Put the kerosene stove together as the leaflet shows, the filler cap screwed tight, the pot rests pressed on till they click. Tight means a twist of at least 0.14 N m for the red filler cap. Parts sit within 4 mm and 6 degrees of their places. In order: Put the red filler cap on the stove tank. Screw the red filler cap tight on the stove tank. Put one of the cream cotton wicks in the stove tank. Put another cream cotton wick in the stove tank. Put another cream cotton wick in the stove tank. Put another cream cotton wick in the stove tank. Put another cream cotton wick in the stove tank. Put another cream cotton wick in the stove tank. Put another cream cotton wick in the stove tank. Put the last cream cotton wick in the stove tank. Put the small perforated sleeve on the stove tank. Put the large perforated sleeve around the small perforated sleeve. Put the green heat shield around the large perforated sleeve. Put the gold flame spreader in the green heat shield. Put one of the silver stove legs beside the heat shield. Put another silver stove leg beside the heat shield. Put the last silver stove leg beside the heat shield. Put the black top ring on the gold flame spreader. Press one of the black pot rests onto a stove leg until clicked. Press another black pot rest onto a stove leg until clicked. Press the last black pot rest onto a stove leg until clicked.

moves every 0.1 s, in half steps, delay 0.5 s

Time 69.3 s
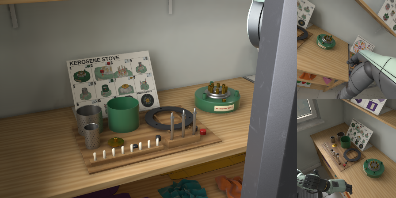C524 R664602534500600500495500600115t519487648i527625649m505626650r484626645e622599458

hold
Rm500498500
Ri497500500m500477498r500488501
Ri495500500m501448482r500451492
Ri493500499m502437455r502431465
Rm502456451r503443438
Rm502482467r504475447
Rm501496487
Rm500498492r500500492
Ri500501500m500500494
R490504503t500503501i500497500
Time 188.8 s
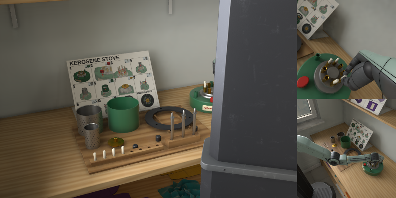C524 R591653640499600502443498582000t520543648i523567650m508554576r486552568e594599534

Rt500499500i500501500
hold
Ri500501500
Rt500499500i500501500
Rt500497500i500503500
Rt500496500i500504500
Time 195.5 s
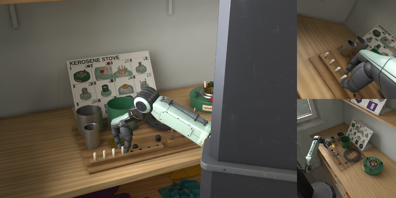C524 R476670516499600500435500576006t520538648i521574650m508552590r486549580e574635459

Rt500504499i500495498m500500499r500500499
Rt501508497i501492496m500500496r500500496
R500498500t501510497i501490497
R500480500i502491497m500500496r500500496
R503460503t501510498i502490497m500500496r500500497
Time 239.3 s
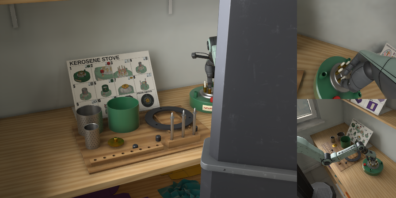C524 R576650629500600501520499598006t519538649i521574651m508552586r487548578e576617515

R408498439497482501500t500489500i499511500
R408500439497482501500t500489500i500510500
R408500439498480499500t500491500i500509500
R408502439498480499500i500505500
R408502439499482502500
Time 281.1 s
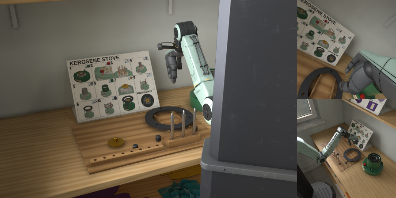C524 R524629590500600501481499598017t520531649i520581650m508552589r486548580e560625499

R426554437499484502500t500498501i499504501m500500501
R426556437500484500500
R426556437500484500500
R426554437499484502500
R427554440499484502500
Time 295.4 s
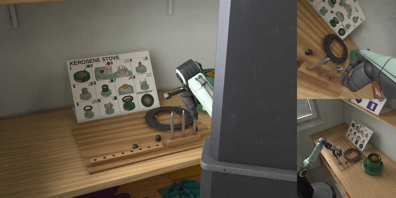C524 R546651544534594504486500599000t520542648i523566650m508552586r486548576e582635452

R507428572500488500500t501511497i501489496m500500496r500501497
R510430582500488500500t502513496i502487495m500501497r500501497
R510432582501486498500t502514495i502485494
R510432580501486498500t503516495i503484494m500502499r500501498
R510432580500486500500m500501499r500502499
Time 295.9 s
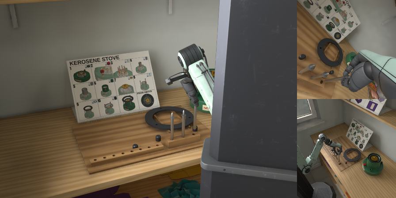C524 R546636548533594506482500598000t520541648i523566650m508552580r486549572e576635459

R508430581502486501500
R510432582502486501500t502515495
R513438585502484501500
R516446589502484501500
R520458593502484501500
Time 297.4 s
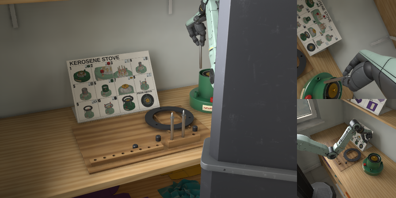C524 R561597623527594520441500580000t519543648i523566650m508554576r486552568e570605529

R553546565504486502500
R554554552504488502500
R548552541504490502500
R534546527504494502500
R520536515502496501500
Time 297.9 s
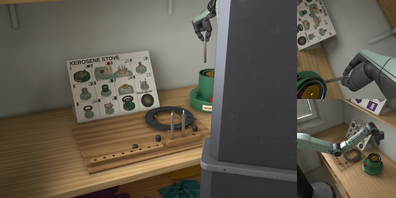C524 R571600649523594525428500569000t520542648i523566650m508554576r486552568e579590543

R507520505
R500508500
hold
hold
R499518497504500502500
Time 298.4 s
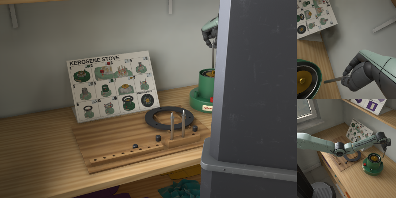C524 R583612661520594527422498562000t520542648i523566650m508554576r486552568e588580548

R500538496507500503500
R500548496507500503500
R500546496
R502546496503500503500
R501542498
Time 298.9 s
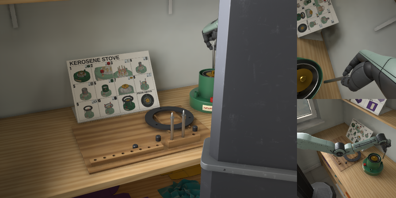C524 R583614661519594528421498562000t520542648i523566650m508554576r486552568e589580548

R501526498
hold
Rt504515495
hold
R500500500
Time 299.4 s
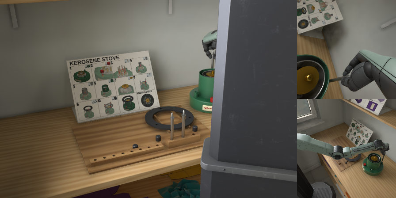C524 R583627660517593532422493562000t520542648i523566650m508554576r486552568e589588543

R500504500
R500508500
R500512500
R500512500t504509497i500491496
R501510498t503506499i500494498
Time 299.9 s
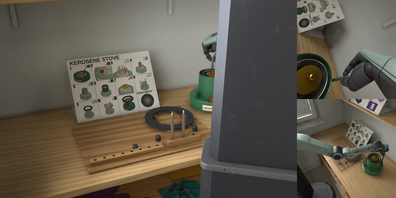C524 R583629660517593533422492562000t521542648i523566650m508554576r486552568e589589542

R501510498i500494498
R500510500t501506498
R500510500
R501510498
R501512498
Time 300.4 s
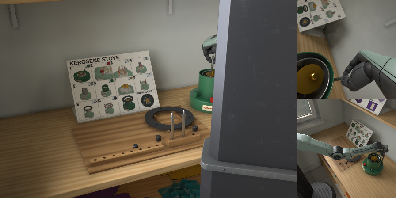C524 R583632660517593533421492561000t522542648i522566650m508554576r486552568e589589542

R501512498
R501510498
R501510498
R501510498t500506499
hold
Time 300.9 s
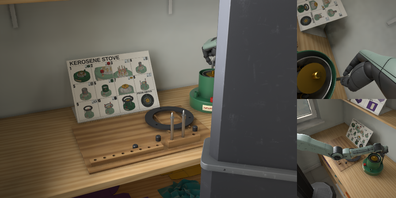C524 R583635660517593533422492562000t522542648i522567650m508554576r486552568e589590542

hold
Rt499507498i501492498
hold
Rt500505499i501494499
Rt500501499i500499499
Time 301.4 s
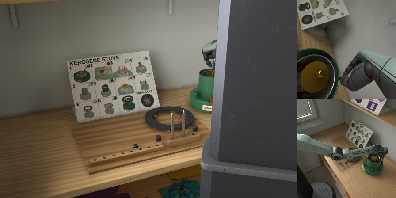C524 R584638660517593533422492562000t522542648i522567650m508554576r486552568e589591541

Rt501500500i500501499
Rt501500500
Rt501499500i500501500
Ri500502500m500500501r500500501
Rt499495500i499507500m500500502r500498505
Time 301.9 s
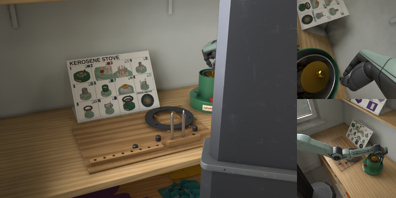C524 R584638660517593533422492562000t521541649i522567651m508554576r486552568e589591541

Rt498493500i499509500m500498508r500499506
Rt498495500m500499505r500499506
Ri499504500m499499508r500499506
Rt499500500m499500506r500498505
Rm500500506r500498504
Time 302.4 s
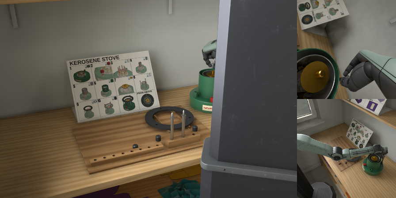C524 R584638660517593533422492562002t522540648i522569650m508554576r486552568e589591541

hold
hold
hold
R500490500e498492499
R500476500e498476499
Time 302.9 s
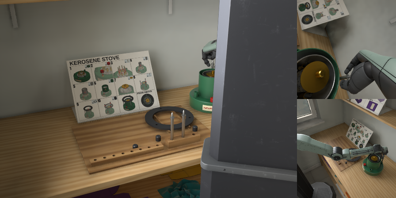C524 R584638660517593533422492562011t520534648i520578650m508552587r486549578e589591541

R500460500e498464499
R498450499e500460500
R498454499e500462500
R500462500e500464500
R502468501e501466498
R502466501e501466498
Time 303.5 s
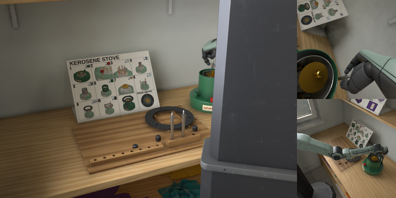C524 R584635660517593533422492562011t520534648i520578650m508552589r486548580e589589541

R501466498e499466497
R501462498e499464497
R500464500e500462500
R500468500e500462500
R500480500e499466497
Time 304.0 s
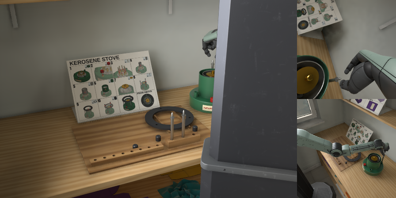C524 R583623660517593533422492562011t520534648i520578650m508552589r486548580e589578541

hold
hold
hold
hold
hold
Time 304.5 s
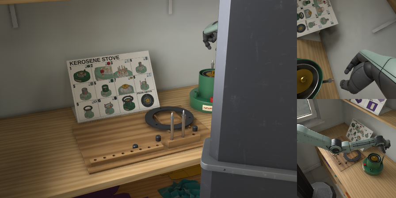C524 R584614660517593533422492562011t520534648i520578650m508552589r486548580e589568541

R492500482499506502500t500499500i500501500
R483504463498512504500
R476508447498516504500i500501500
R476510438498520504500
R472514430498522506500
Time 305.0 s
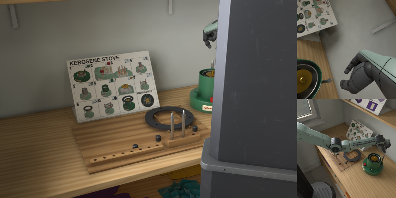C524 R584613660517593533422492562011t520534648i520578650m508552589r486548580e589566541

R467516422495524507500
R464518414494528508500
R460518408494530508500
R460518403494530508500
R460520402494530508500
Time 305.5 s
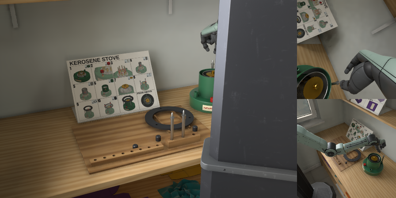C524 R578615647518594530431490572013t520533648i521579650m508552589r486548580e585580530

R460520402494530508500
R460520403494532508500
R460520403493532508500
R459520401493530508500
R458520403494530508500
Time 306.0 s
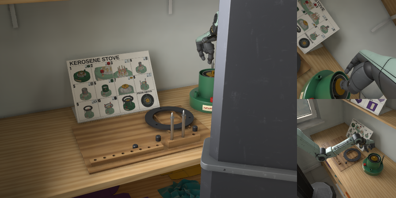C524 R568619622516596522454488588013t520533648i521579650m508552589r486548580e578597508

R460520402494532508500
R462520402494532508500
R460520402493530508500
R460520403493530508500
R460520403494530508500
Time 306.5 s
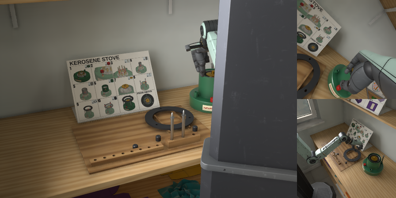C524 R557624595513598513483489598013t520533648i521579650m508552589r486548580e573607484

R460522403494530508500
R462522402494530508500
R463520405493530508500
R467520417493526508500
R474524437493520506500
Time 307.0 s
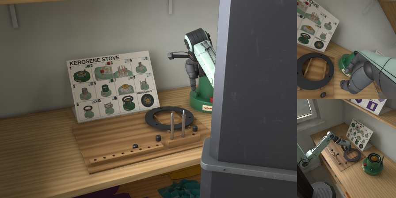C524 R546630567508599506513493599013t520533648i521579650m508552589r486548580e575610464

R484528465494512504500
R493526486
R497516497
hold
R499500502500500500500
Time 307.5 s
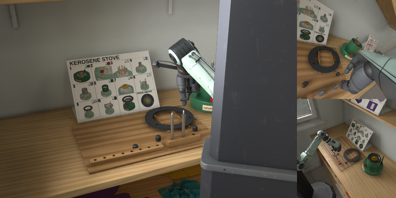C524 R536635543501600502539498592013t520533648i521579650m508552589r486548580e581610453

hold
R500504500
R502518501
R502532501
R503542499
R501544498
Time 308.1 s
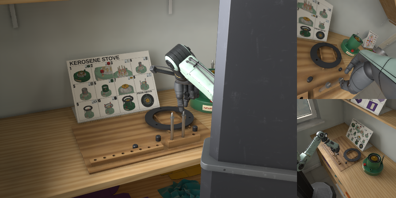C524 R535639540500600500543500590013t520533648i521579650m508552589r486548580e583610452

R501536498
R500522500
R500510500
hold
hold
